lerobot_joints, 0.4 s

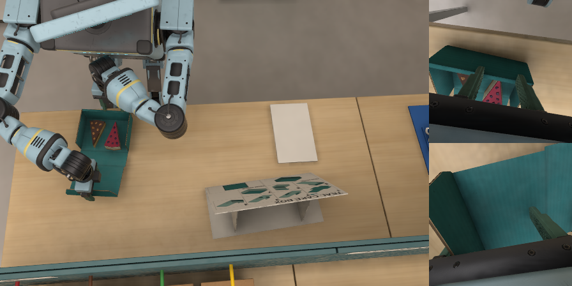R joints 114 15 -88 80 81 -88 -24, 562 -41 799, 2 0 -100, -100 1 -2, 96. L joints 115 3 -95 137 72 -99 132, 262 -2 821, 22 0 -98, 1 100 0, 56. Torso joints 334. Base. Camera 904 338 2090, -37 4 -93, -2 100 5
{"right_j1.pos": 113.8, "right_j2.pos": 14.8, "right_j3.pos": -88.2, "right_j4.pos": 80.1, "right_j5.pos": 81.1, "right_j6.pos": -87.7, "right_j7.pos": -23.9, "right_grip.pos": 87, "left_j1.pos": 115.3, "left_j2.pos": 3.3, "left_j3.pos": -95.5, "left_j4.pos": 136.6, "left_j5.pos": 71.8, "left_j6.pos": -99.2, "left_j7.pos": 131.8, "left_grip.pos": 51, "t1.pos": 334.1, "forward.pos": 0.0, "left.pos": 0.0, "turn_left.pos": 0.0}

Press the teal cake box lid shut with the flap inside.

{"right_j1.pos": 113.7, "right_j2.pos": 15.2, "right_j3.pos": -88.2, "right_j4.pos": 81.2, "right_j5.pos": 81.0, "right_j6.pos": -87.9, "right_j7.pos": -23.2, "right_grip.pos": 87, "left_j1.pos": 114.7, "left_j2.pos": 3.7, "left_j3.pos": -96.3, "left_j4.pos": 136.2, "left_j5.pos": 71.1, "left_j6.pos": -98.5, "left_j7.pos": 131.3, "left_grip.pos": 51, "t1.pos": 333.6, "forward.pos": -0.1, "left.pos": -0.1, "turn_left.pos": 0.0}
